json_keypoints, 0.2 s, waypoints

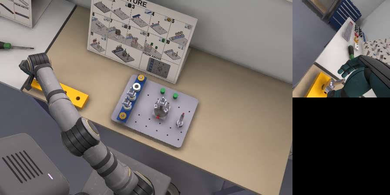R 277 560 85, 0 -1 -100, 16 99 -1, 42, tips 13 12 105, 18 67 106, 3 67 105. Base. Camera 9 -63 1126, 34 16 -93, 44 -90 1
{"arm": {"points": [276.7, 560.9, 205.3, 271.7, 529.4, 85.5, 281.6, 591.0, 85.2], "thumb": [12.8, 11.8, 105.0], "index": [17.7, 66.6, 105.6], "middle": [3.5, 67.0, 105.2]}, "base": [0.0, 0.0, 0.000]}

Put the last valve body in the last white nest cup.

{"arm": {"points": [276.4, 560.7, 194.6, 271.6, 529.7, 74.6, 281.5, 591.1, 74.5], "thumb": [12.4, 11.1, 104.9], "index": [17.7, 67.0, 104.9]}, "base": [0.1, 0.1, 0.000]}
